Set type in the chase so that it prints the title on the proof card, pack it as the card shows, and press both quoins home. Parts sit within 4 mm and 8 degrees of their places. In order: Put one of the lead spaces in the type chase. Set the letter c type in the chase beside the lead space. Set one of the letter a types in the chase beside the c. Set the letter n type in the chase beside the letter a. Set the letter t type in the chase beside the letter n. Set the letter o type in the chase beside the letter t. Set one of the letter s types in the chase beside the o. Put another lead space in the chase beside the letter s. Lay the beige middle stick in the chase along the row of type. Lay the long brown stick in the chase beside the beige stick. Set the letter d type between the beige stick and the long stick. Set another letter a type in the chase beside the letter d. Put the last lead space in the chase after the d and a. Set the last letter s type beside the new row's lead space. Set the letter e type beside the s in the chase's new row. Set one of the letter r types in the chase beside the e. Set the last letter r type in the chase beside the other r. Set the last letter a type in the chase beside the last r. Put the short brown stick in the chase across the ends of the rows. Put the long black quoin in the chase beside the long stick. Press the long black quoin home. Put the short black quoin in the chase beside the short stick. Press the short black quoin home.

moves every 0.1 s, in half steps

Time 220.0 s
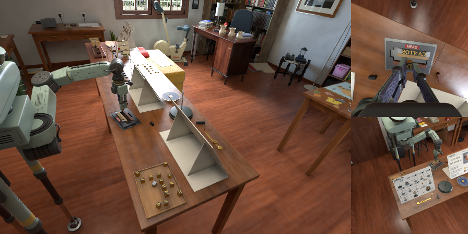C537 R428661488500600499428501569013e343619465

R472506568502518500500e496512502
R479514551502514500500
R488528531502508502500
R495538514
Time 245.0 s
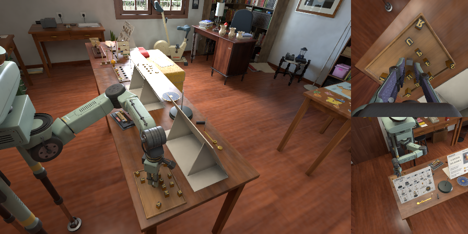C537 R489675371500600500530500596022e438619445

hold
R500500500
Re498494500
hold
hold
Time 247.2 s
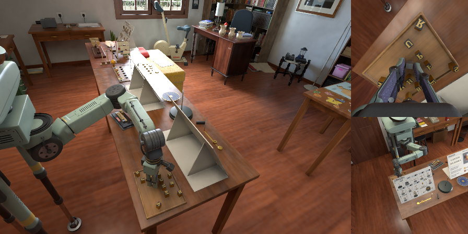C537 R488678371500600500532500595022e438621446

R500504500
R500504500
R500506500
R500506500
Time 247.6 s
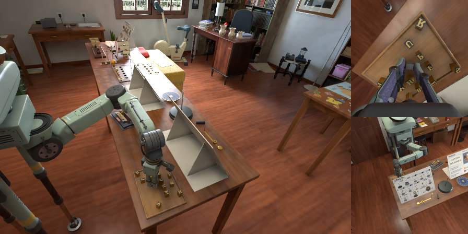C537 R488679371500600499532501595022e438621447

R500504500
hold
hold
hold
R500500498500500500491
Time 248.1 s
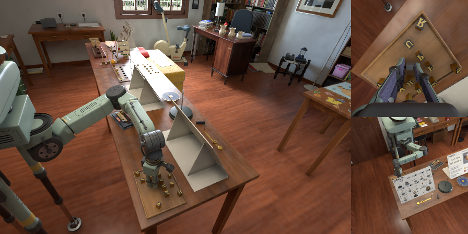C537 R488680371500600499532501595022e438622447

hold
R500500500
hold
hold
R500500500500500500495
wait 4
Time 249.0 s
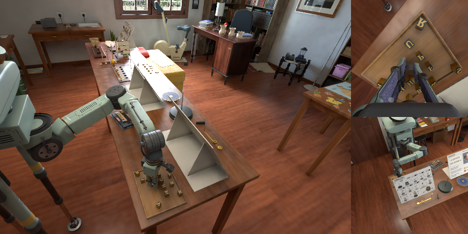C537 R488680371500600499532501595017e438622446

R500494500
R500484500
R500472500e498480496
R498464500
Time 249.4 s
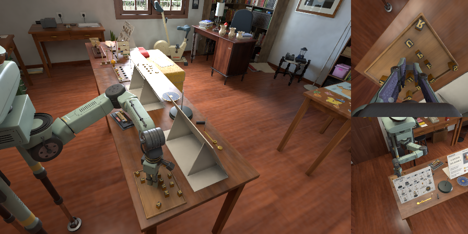C537 R488676371500600499532501595017e437620446

R498452500
R498444502
R496444506500496502500e490470497
R493450516502490502500
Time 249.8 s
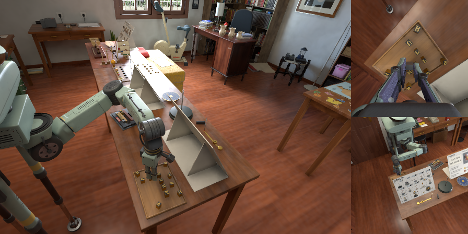C537 R487665371500600499530501595017e436615446

R484466533502480500500
R475486552500470500500
R470498560500464500500e444492541
R470500564500462502500
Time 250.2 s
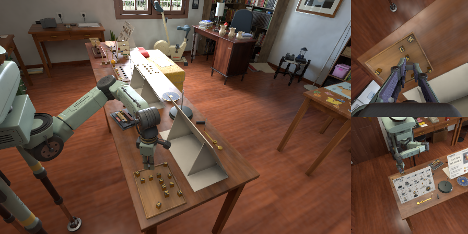C537 R482662382500600500508500600017e428612452

R470500564500462502500e438490538
R470500564500462500500
R470498564500462500500
R468498562500462502500e438494528
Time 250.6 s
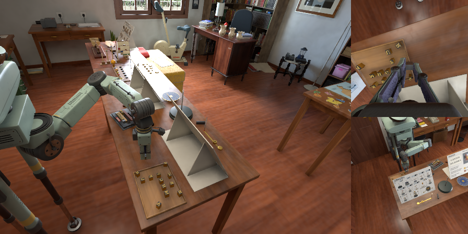C537 R475662396500600499480501598017e414611460

R468500562502462502500
R470500560502464500500
R470500562500462500500e433496520
R468500564500462500500
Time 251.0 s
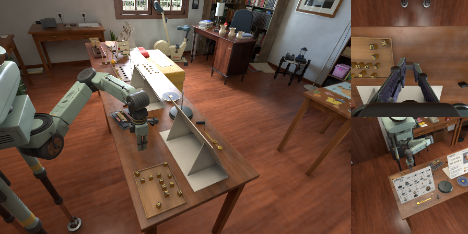C537 R469662409500600500454500589017e400610465

R468498564500462502500e433494514
R468498564500462502500
R468500566500462502500
R468500564502462500500e434496506
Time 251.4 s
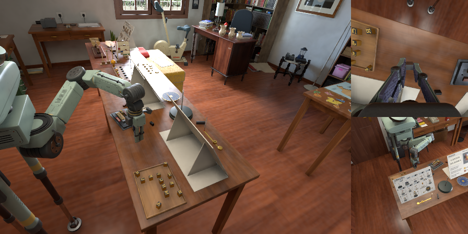C537 R462662423500600499432500573017e386610468

R470500564502462500500
R470500562502462500500e438494500
R470500562500462500500
R468500564500462500500e444496495
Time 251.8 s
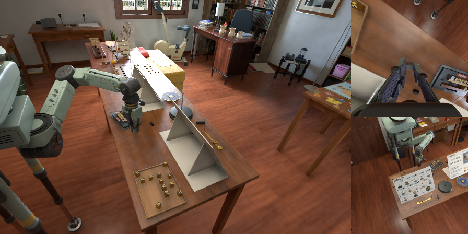C537 R455662436500600500414500551017e373610468

R470500562500464500500
R470500562500462502500
R470500564500462502500e455496491
R470500566502462500500
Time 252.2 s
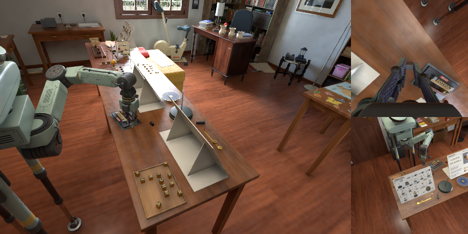C537 R449662450500600499403500525017e362610467

R472500562502464500500
R470500562500462500500e463496490
R470500564500462500500
R470498564502462500500
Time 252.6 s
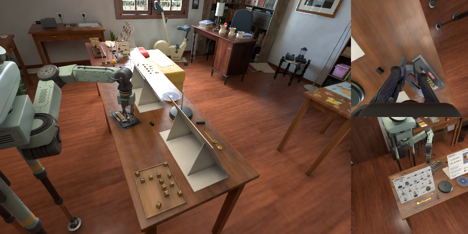C537 R443662463500600500400500498017e353609465

R468500564502462500500e471494490
R468500564500462500500
R470500562500462500500
R468500564500462502500e481496489
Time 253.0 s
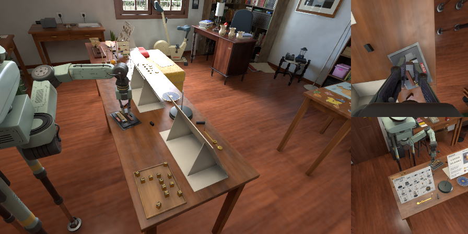C537 R436662477500600499405500470017e348609463

R468500564502462502500
R470498560502464500500
R473498556502468500500e488494495
R475500550500470500500
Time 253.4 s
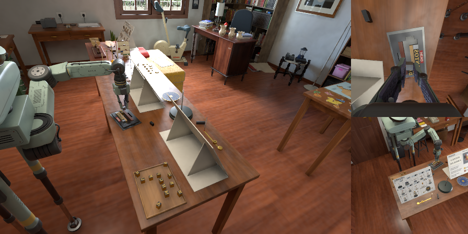C537 R430662488500600500414500449017e344609462

R480506539500476500500
R484516531500482500500
R491526519502488500500
R495534508e496510500
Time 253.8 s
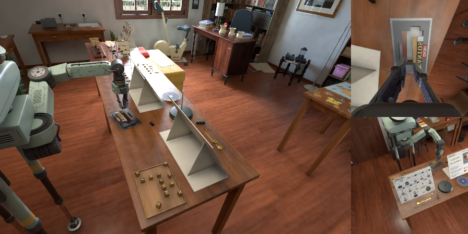C537 R427666495500600500422500437017e343610462

R498538502
R500534502
R500524500
R500516500
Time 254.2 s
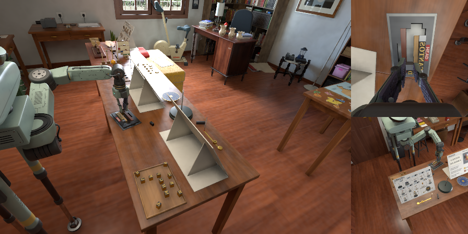C537 R427672495500600500422500437017e342613463

hold
hold
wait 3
R500502498
hold
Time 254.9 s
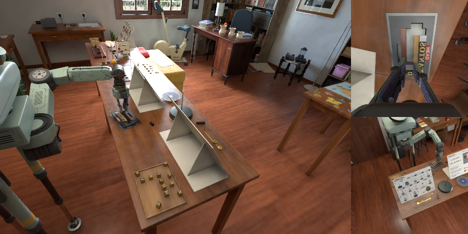C537 R427673495500600500422500437017e342614463

R498506498498498502500
R498508498
R500508498500500500500
R502508500
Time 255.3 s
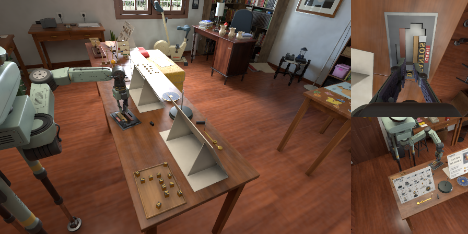C537 R427674494499600500423499436017e342614463

R500508500e500498500
R500508500
R498508500
R500508500
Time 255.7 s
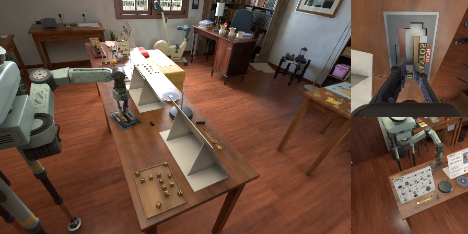C537 R427676494499600500423499437017e342614463

R500504502
R498502502
R496500504
hold
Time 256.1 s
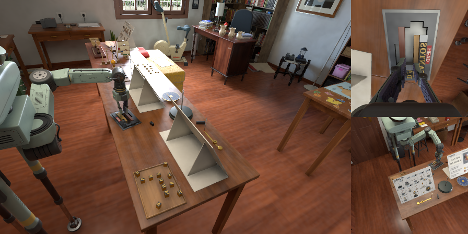C537 R426677495499600500423500437017e342615463

hold
R498500500
hold
hold
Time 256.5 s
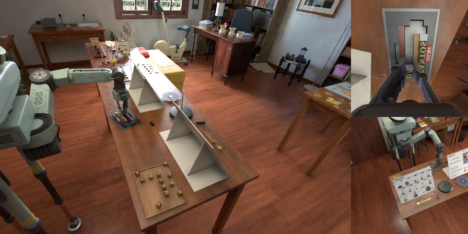C537 R426677495500600500423500437017e342615463

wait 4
R500498502
hold
R498500502
R498500502
